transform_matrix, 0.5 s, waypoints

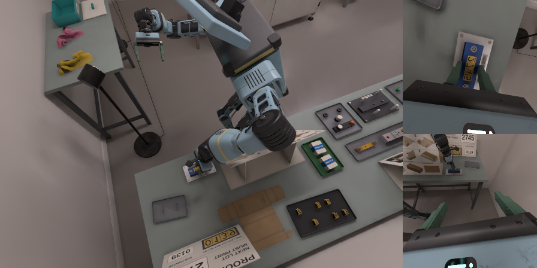R 480 -114 321, 14 86 -49, 95 2 31, 110. L 414 417 48, 31 3 -95, 5 -100 -1, 37. Base. Camera 415 710 988, -7 -45 -89, -95 30 -8
right matrix: -0.275 0.951 0.143 0.480 0.515 0.020 0.857 -0.114 0.812 0.310 -0.495 0.321; gripper: 0.110
left matrix: 0.949 0.046 0.312 0.414 0.040 -0.999 0.027 0.417 0.313 -0.014 -0.950 0.048; gripper: 0.037
base: 0.000 0.000 0.000

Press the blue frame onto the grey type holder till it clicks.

right matrix: -0.275 0.951 0.143 0.481 0.515 0.020 0.857 -0.114 0.812 0.310 -0.495 0.321
left matrix: 0.950 0.046 0.310 0.414 0.040 -0.999 0.026 0.417 0.311 -0.012 -0.950 0.049; gripper: 0.057
